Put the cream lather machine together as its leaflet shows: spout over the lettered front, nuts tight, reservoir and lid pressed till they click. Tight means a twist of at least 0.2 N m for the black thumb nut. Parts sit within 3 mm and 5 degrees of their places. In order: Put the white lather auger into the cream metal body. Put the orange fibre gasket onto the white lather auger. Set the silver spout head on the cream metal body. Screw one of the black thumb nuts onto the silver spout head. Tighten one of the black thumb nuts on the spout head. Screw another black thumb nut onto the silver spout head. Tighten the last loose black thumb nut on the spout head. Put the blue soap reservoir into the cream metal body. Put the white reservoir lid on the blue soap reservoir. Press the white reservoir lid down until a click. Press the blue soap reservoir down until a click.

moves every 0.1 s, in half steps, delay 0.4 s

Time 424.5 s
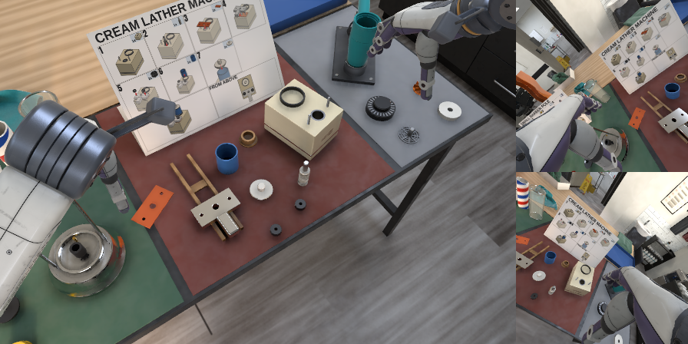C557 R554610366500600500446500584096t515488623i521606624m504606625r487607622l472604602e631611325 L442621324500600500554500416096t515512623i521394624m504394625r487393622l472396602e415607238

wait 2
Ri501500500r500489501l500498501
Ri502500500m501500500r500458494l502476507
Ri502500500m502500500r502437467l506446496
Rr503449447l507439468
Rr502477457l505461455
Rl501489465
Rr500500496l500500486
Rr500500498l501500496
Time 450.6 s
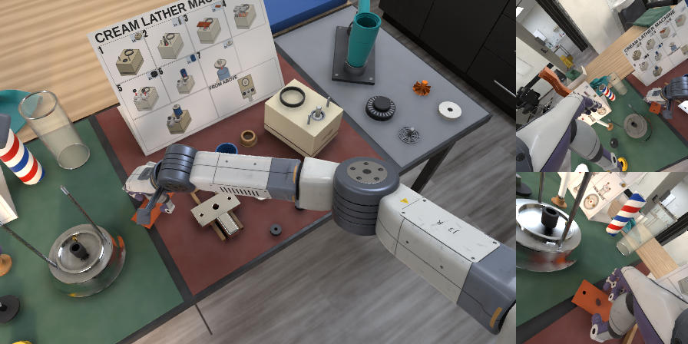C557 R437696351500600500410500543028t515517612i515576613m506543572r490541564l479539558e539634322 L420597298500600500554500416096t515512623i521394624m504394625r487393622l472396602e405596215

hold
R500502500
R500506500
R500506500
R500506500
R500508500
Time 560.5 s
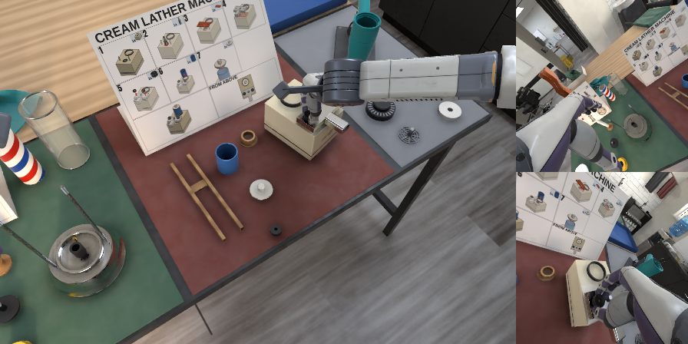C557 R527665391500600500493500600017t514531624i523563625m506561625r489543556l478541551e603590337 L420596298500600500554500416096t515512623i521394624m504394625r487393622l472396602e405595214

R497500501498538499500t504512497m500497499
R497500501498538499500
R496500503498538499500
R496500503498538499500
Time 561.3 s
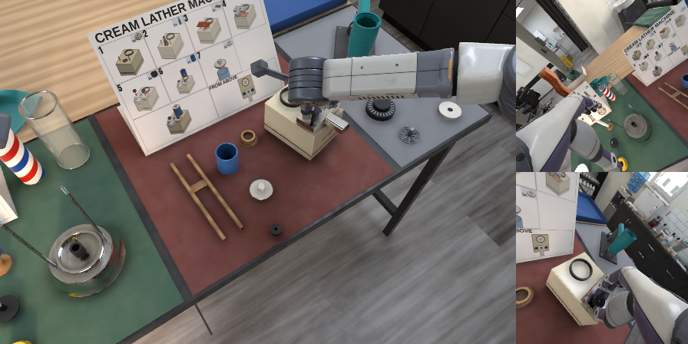C557 R527665391500600500544500590017t514530624i523563625m506561625r489543556l478541551e589590339 L420596298500600500554500416096t515512623i521394624m504394625r487393622l472396602e406596215

R498502504498538499500
R499500502500538500500
R498500504500538500500
R498500504497538501500
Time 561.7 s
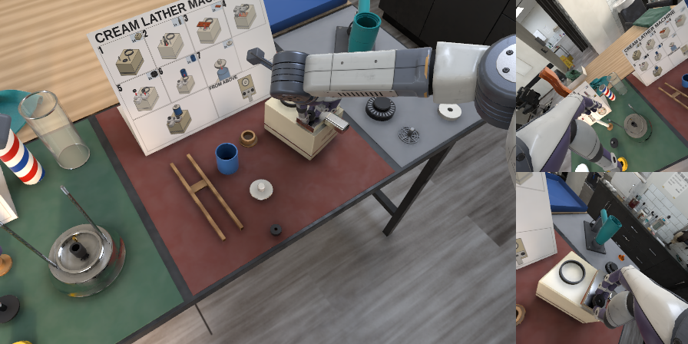C557 R526665391500600500567500574017t514531624i523563625m506562625r489543556l478541551e581591339 L420596297500600500554500416096t515512623i521394624m504394625r487393622l472396602e406595214

R499500502497538501500
R499502502500536500500e462504495
R498502504500534500500
R498500504498528499500t506512497
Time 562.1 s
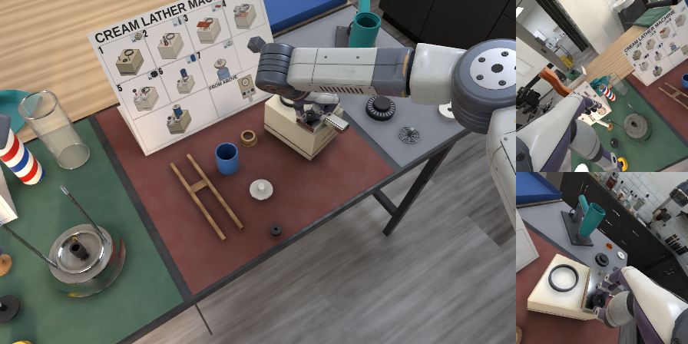C557 R526665391500600501587500550017t514531624i523563625m506562625r489543556l478541551e574593339 L420596298500600500554500416096t515512623i521394624m504394625r487393622l472396602e405595214

R501502503497516501500
R501502503
hold
hold
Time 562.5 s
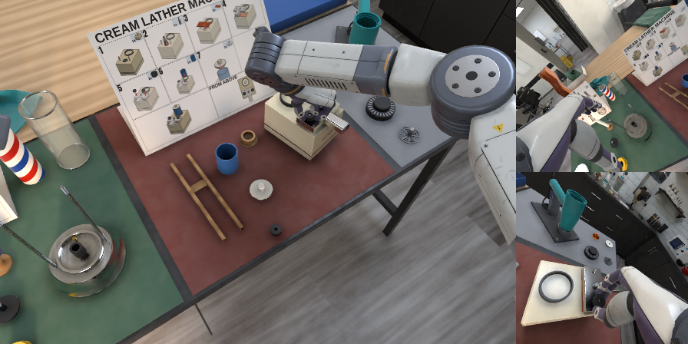C557 R526665391500600501596500529017t514531624i523563625m506562625r489543556l478541551e567595338 L420597297500600500554500416096t515512623i521394624m504394625r487393622l472396602e406596215

R500500504t503506498i500498499m500498499
R500498504t499500500i500499500m500501500
Rt500498500i500502500m500502500
R501498503t501496500i500504500m500504500
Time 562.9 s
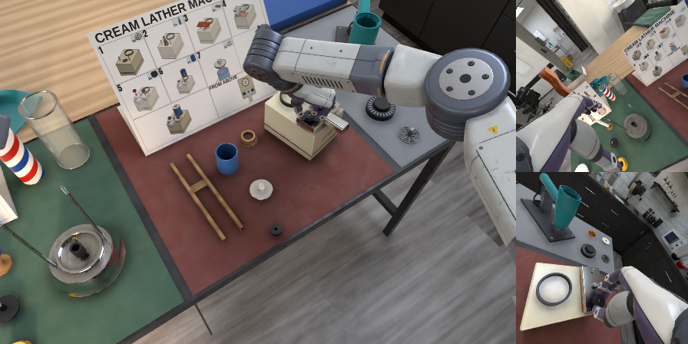C557 R526665391500600500597500522017t515531624i523563625m506562625r489543556l478541551e566596338 L420596297500600500554500416096t515512623i521394624m504394625r487393622l472396602e406596215

R500498500500490500500
R498496499500478500500t501499500i500502500
R499496497498470499500m500502500r500499502l500499501
R501496498498466499500m500501500r500498503l500499503e528480502
R500498500500464500500r500498506l501498506
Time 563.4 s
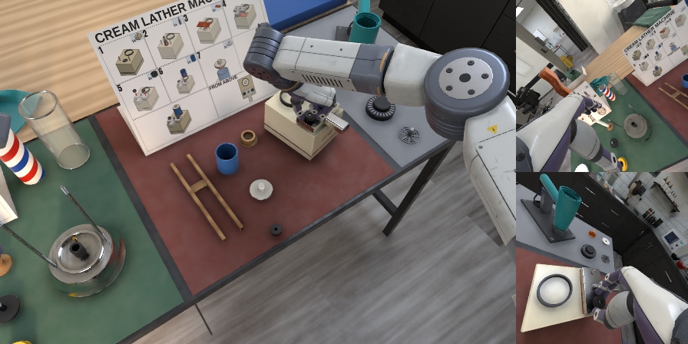C557 R526665391500600500598500522022t514528624i523565625m506564625r489543556l478541551e566596338 L420597298500600500554500416096t515512623i521394624m504394625r487393622l472396602e406596215

R500498500499464502500r500499504
R501500498499462502500l501500502
R500500500500462500500r500500502l500500502
R500500500500464500500
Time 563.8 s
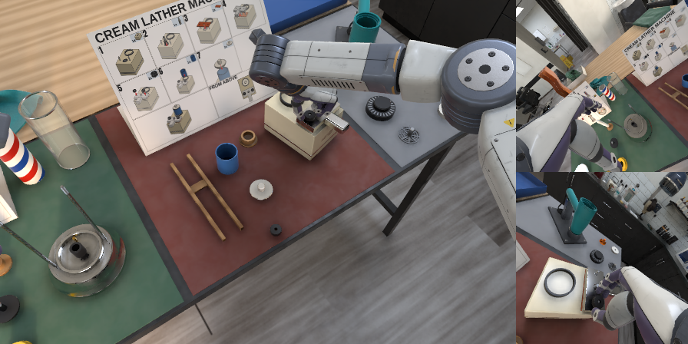C557 R526663391500600500589500545026t515527624i524567625m506567625r490542558l478540553e570593339 L420596298500600500554500416096t515512623i521394624m504394625r487393622l472396602e405595214

R500500500500464500500r500500502e530486497
R500500500500464500500r500500502l501500502
R501500498500464500500
R500500500500464500500r500500502
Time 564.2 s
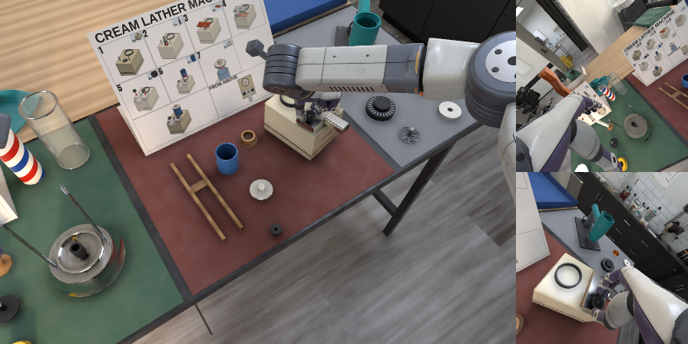C557 R526664391500600500573500568026t515527624i524567625m506567625r490541562l478539557e578590339 L420597298500600500554500416096t515512623i521394624m504394625r487393622l472396602e405595214

R502500501500464500500l500500501
R502500501500462500500r500499501
R500500500499462502500e535494497
R500500500499464502500
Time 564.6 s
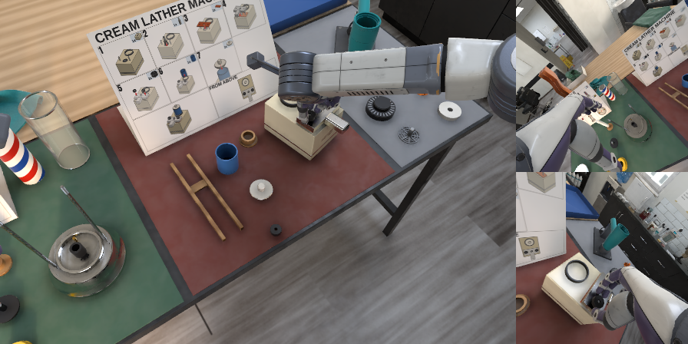C557 R526664391500600500555500584026t515527624i523567625m506567625r490541565l479539559e585588339 L420597298500600500554500416096t515512623i521394624m504394625r487393622l472396602e406596215

R501498498500464500500
R501500498500464500500
R500498500502464501500
R500500500501464503500
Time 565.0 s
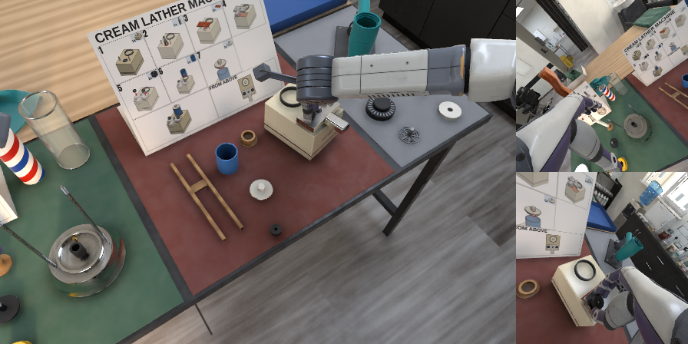C557 R526664391500600500529500596026t515527624i523567625m506567625r490540566l479539560e592588338 L420596298500600500554500416096t515512623i521394624m504394625r487393622l472396602e405595214

R502500501499464502500e530500492
R503500499500464500500
R502500501500462500500e532512493
R500500500500464500500e531522495
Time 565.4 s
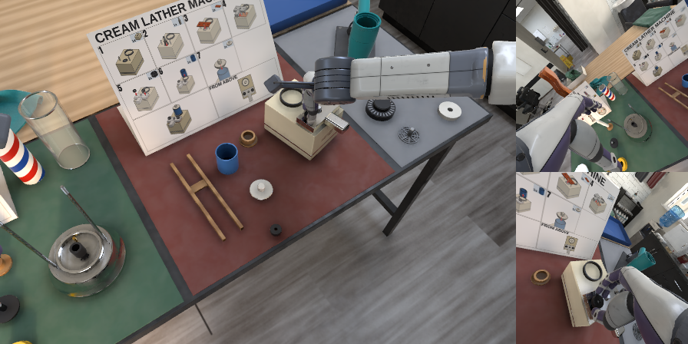C557 R526663391501600500502500600026t515527624i523567625m506567625r490540566l479539560e599588337 L420597298500600500554500416096t515512623i521394624m504394625r487393622l472396602e405595214

R502500501500464500500
R502500501499464502500
R500502500499464502500
R501502498500464500500
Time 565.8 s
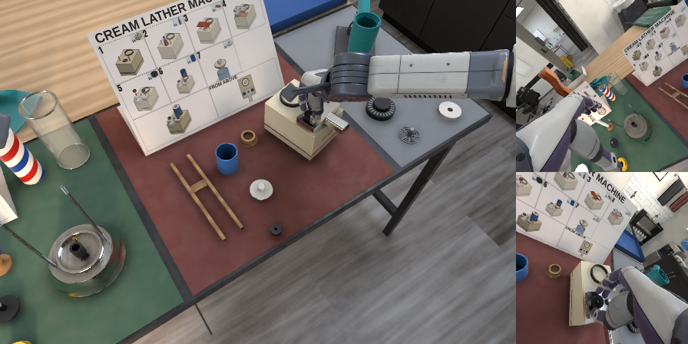C557 R527663391500600500471500596026t515527624i523567625m506567625r490540566l479539560e606589336 L420596298500600500554500416096t515512623i521394624m504394625r487393622l472396602e405595214

R500502500500462500500
R501500503500464500500
R502500501500464500500
R500500500500462500500
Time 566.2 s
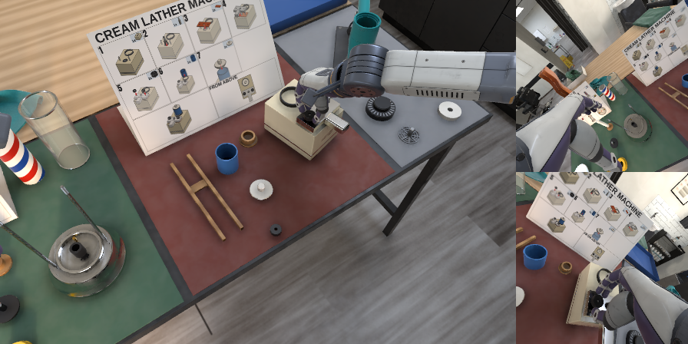C557 R527664391500600500446500584026t515527624i523567625m506567625r490540566l479539560e611592334 L420597298500600500554500416096t515512623i521394624m504394625r487393622l472396602e405595214

R500500500500462500500
R500500500500464500500
R502500501500464500500
R501500503500462500500e491514505
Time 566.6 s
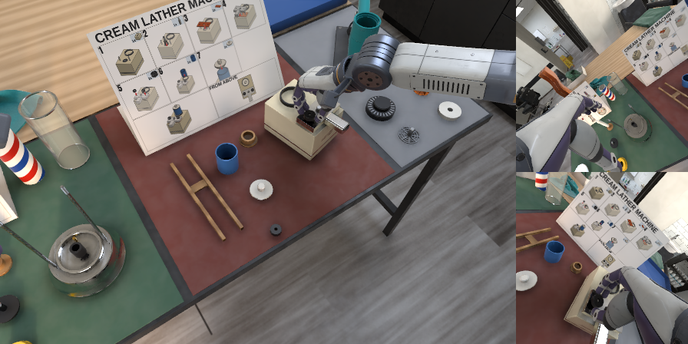C557 R527664391500600500425500566026t515527624i523567625m506567625r490540566l479539560e613594334 L420597298500600500554500416096t515512623i521394624m504394625r487393622l472396602e405595214

R500500500500462500500
R500498500500464500500
R500500500500464500500
R500500500500462500500
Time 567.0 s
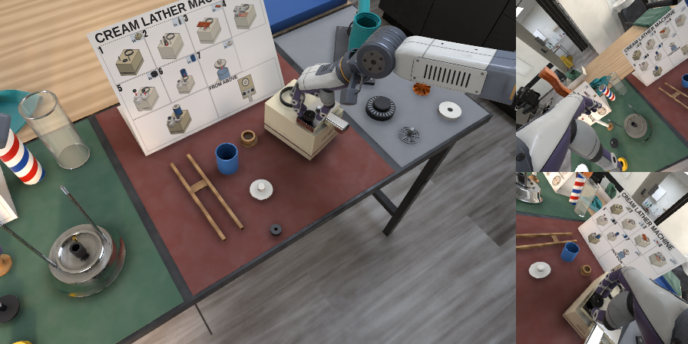C557 R527664391500600500410500543026t515527624i523567625m506567625r490540566l479539560e613598334 L420597298500600500554500416096t515512623i521394624m504394625r487393622l472396602e405595214

R500500500500462500500
R500500500500462500500
R500500500500464500500
R500502500500464500500e466506510
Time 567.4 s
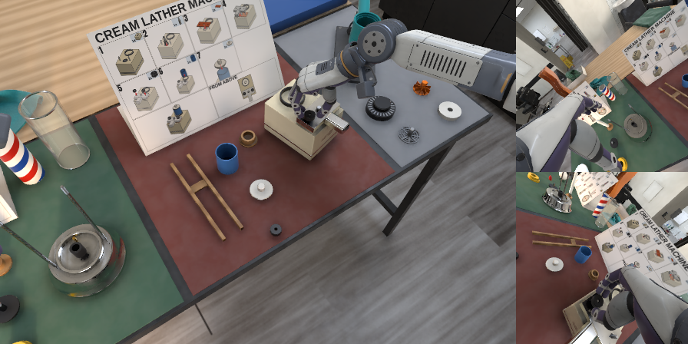C557 R527663391500600500402500520026t515527624i523567625m506567625r490540566l479539560e611601335 L420596298500600500554500416096t515512623i521394624m504394625r487393622l472396602e405595214

R500502500500464500500
R499504502500462500500
R499506502500464500500
R500506500500468500500
